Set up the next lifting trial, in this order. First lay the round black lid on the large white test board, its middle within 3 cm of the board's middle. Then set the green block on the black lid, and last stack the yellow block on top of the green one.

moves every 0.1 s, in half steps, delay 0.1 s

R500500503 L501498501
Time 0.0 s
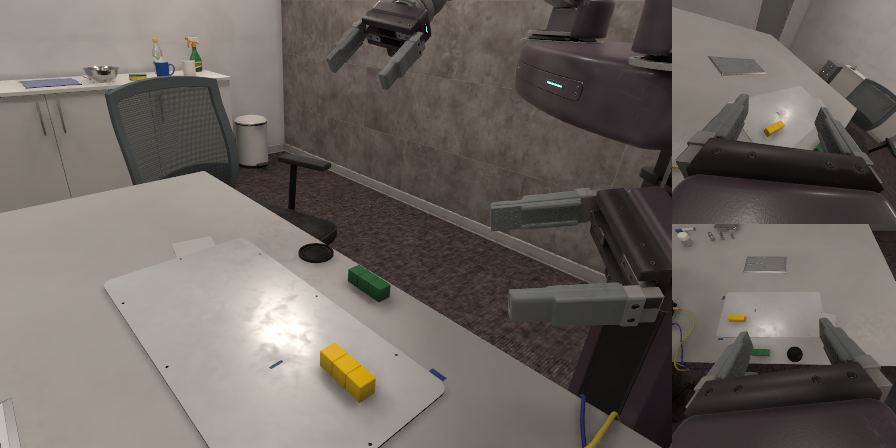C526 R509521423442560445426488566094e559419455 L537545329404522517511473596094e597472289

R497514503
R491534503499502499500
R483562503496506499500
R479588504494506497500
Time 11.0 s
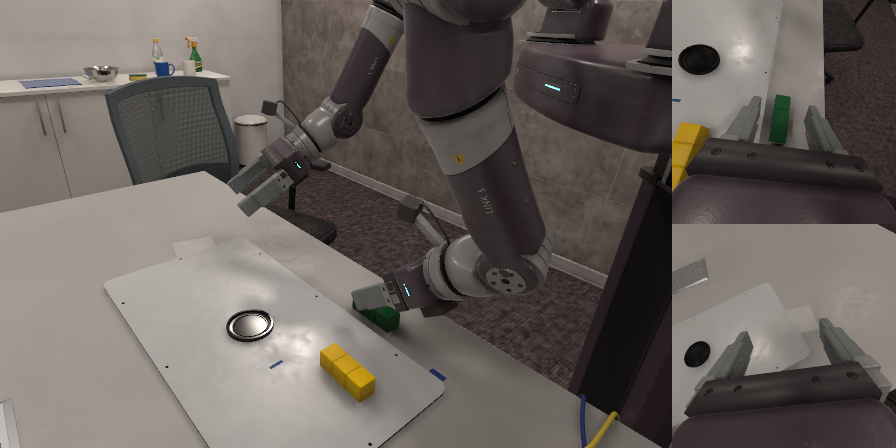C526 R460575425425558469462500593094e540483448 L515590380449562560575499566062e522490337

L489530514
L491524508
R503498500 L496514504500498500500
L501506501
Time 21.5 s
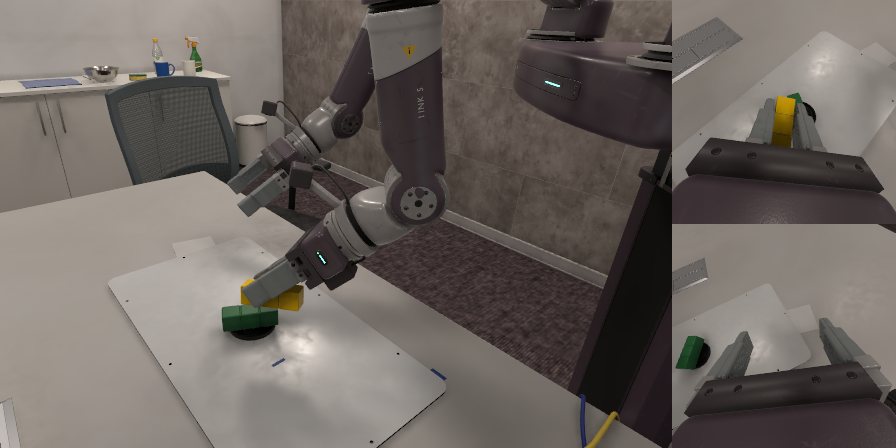C526 R460576426425558469462500593094e540483448 L475578364421561503515515598028e522475361

L486504506504484501500
L489504506506484500500
L490504507508478500500
L486504511513472502500
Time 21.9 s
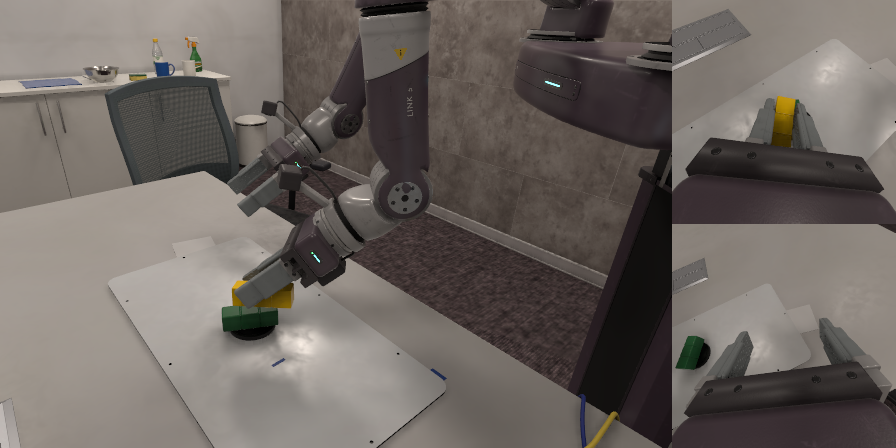C526 R460576426425558469462500593094e540483448 L472580365421561495502510599028e521476367

L486506511513470502500
L487506510513472502500
L489508506510476502500e535526513
L493508504506484500500
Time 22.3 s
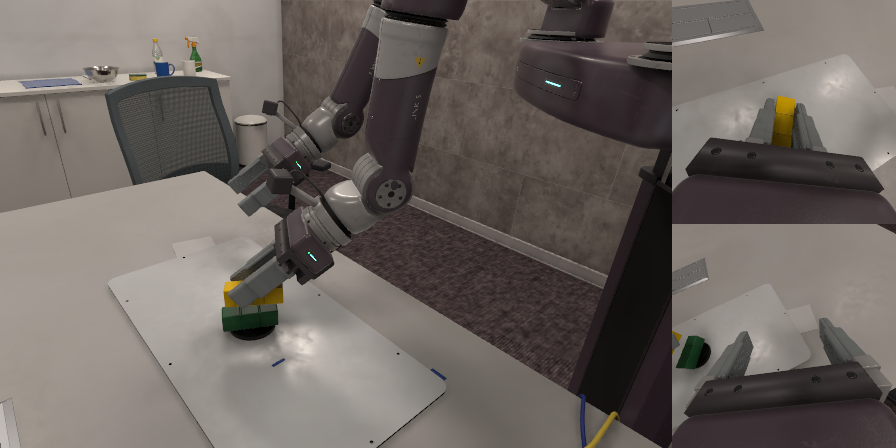C526 R460575426424558469462500593094e540483448 L469581367422561484481500598028e533480372

L499502504503492500500
L499498501501496501500
hold
hold
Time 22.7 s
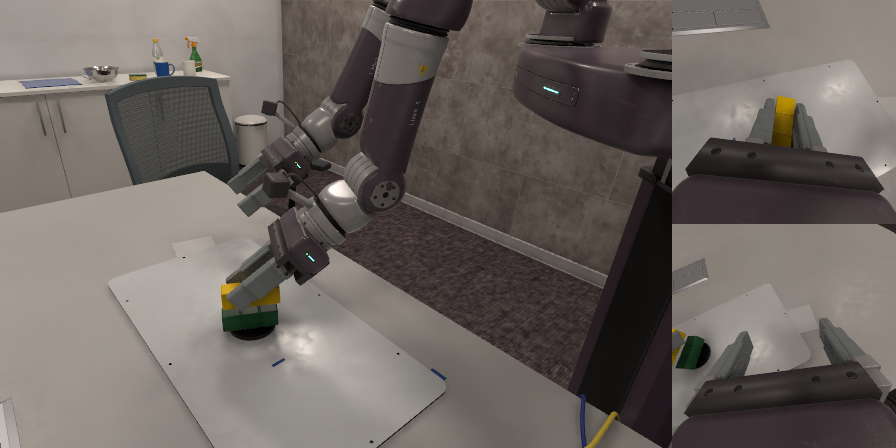C526 R460576426425558469462500593094e540483448 L468582368423561481474498597028e536482373

hold
L500504503
L497512508
L497514508
L500512506
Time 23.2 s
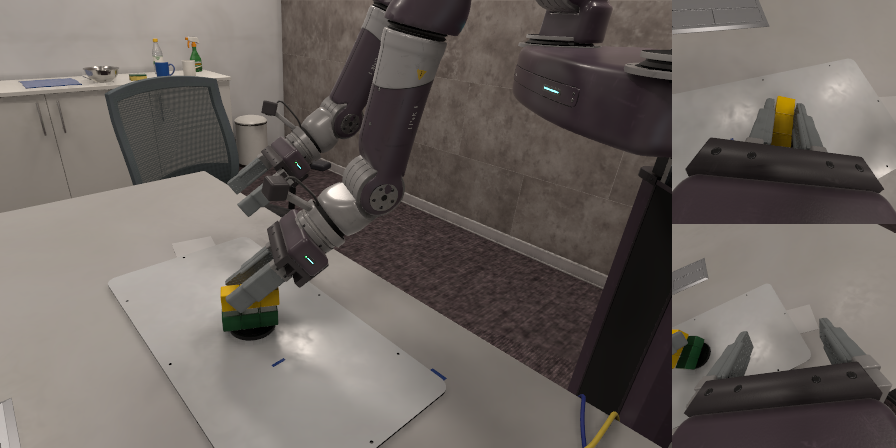C526 R460576426425558469462500593094e540483448 L467584368423561481475498597028e535484374

L503510503
L501506501
hold
hold
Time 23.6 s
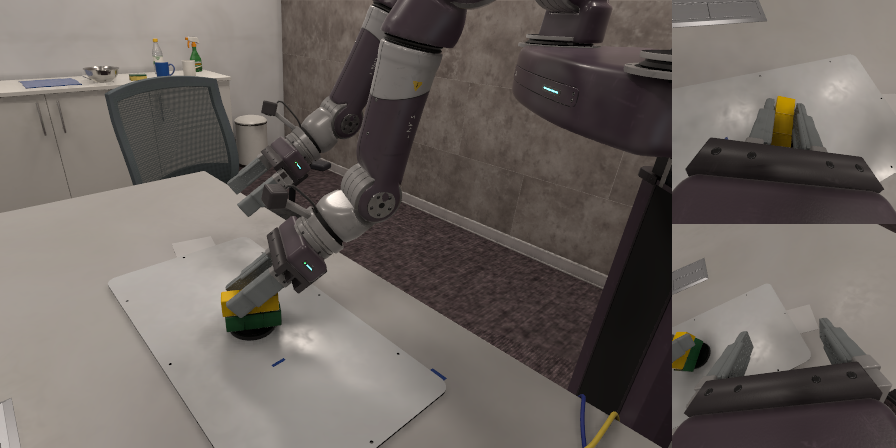C526 R460576426425558469462500593094e540483448 L467587369423561481475498597028e535487374

hold
L501498499500500500534
hold
L500498500
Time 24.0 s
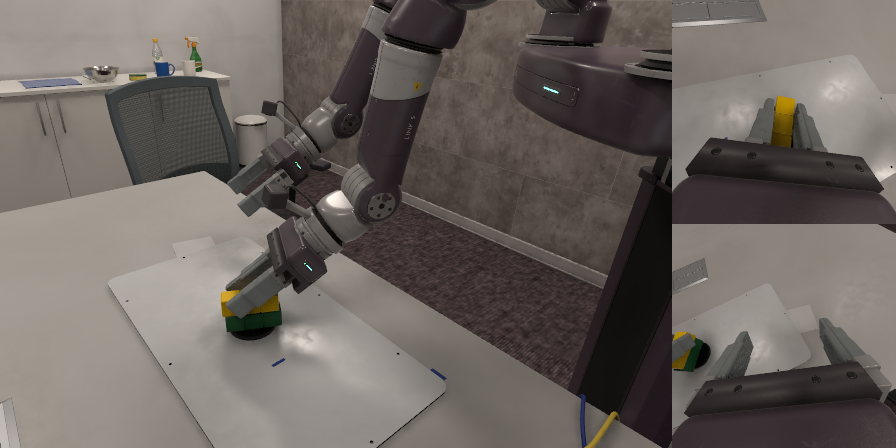C526 R460576426425558469462500593094e540483448 L467587369423561481475498597043e535487374

hold
L503496500
L508480503
L516462504
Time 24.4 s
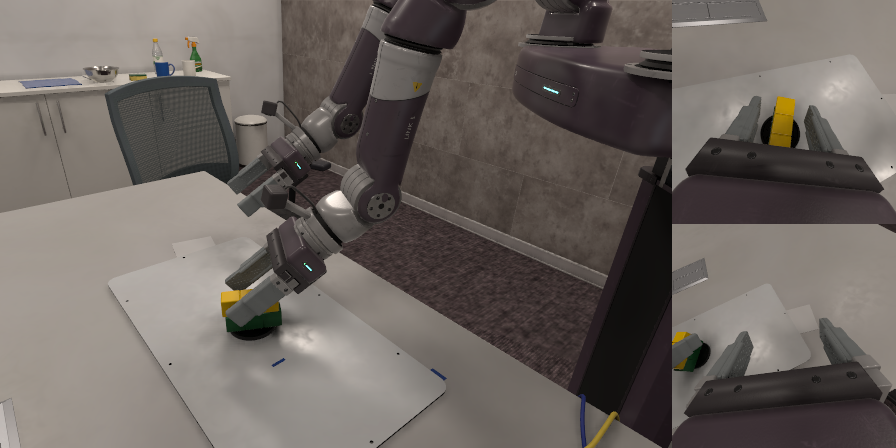C526 R460576426425558469462500593094e540483448 L467587369423561481475498597062e535487374

L531444506
L545430509
L555430513
L558440513e554444503
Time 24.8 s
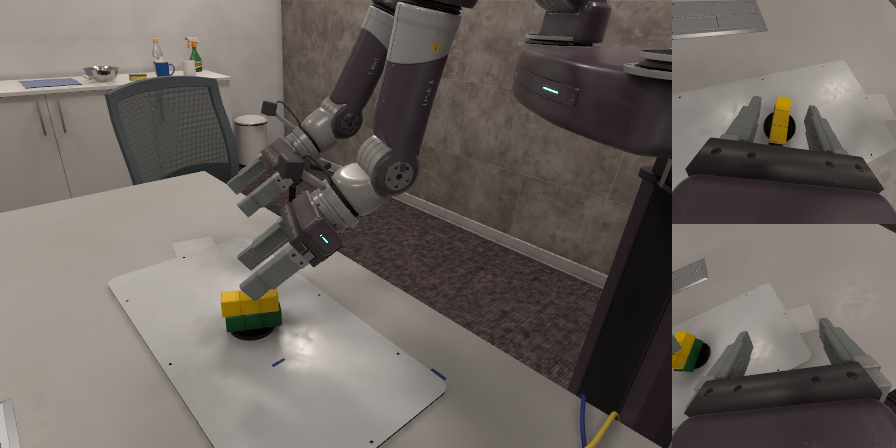C526 R460576426425558469462500593094e540483448 L473575371423561482475498597062e539475375

L547458510
L532474507
L517490503
hold
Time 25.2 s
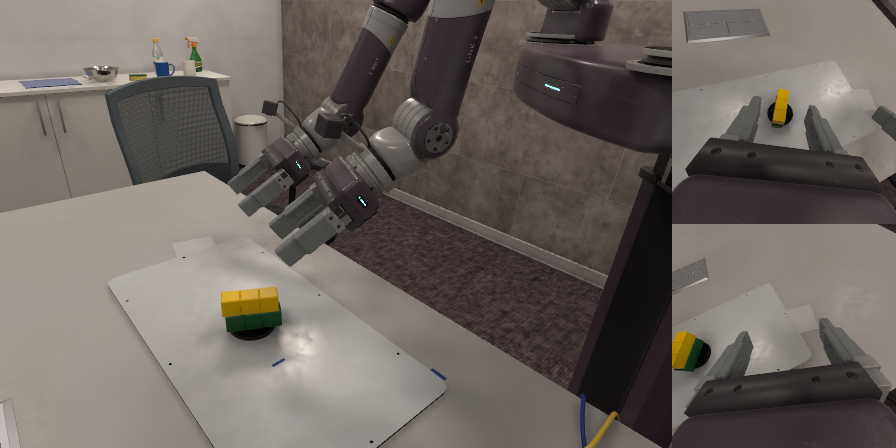C526 R460576426425558469462500593094e540483448 L483566373423561482475498597062e548465376

hold
L503498500
hold
hold
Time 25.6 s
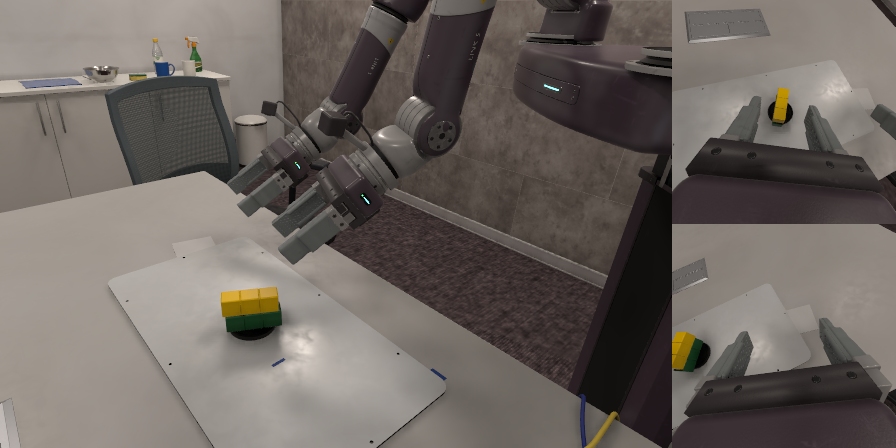C526 R460576426425558469462500593094e540483448 L484566373423561481475498597062e548465376

hold
hold
hold
hold
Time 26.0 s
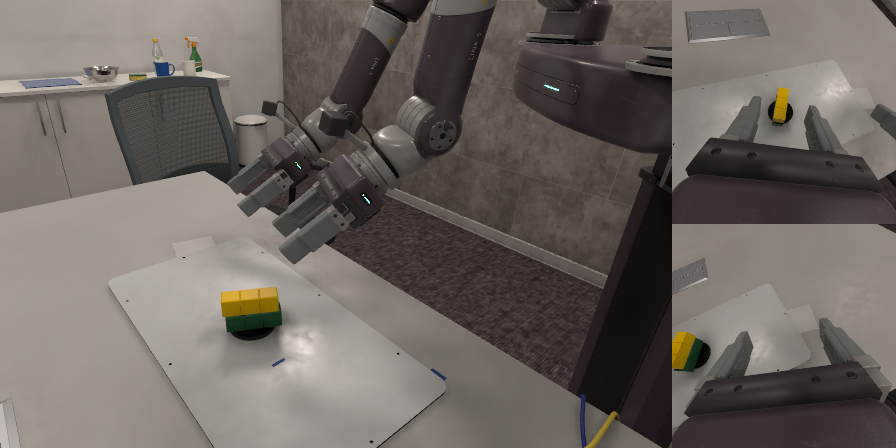C526 R460576426425558469462500593094e540483448 L484565373423561481475498597062e548465376

hold
hold
hold
hold
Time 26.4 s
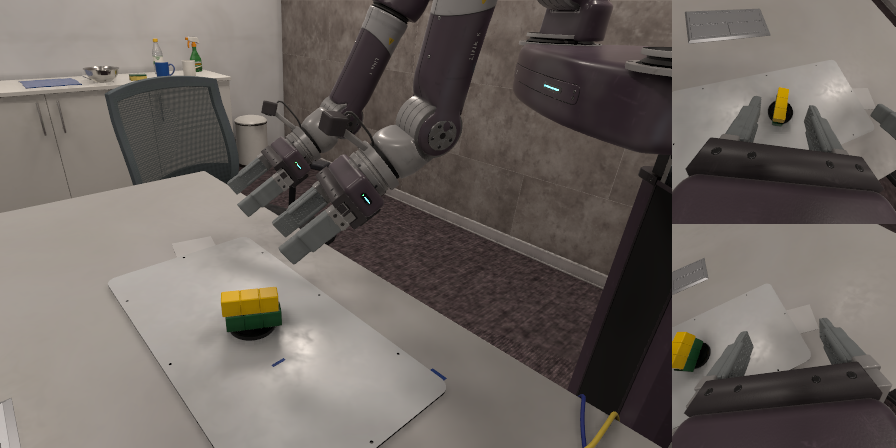C526 R460576426425558469462500593094e540483448 L484565373423561481475498597062e548465376

done
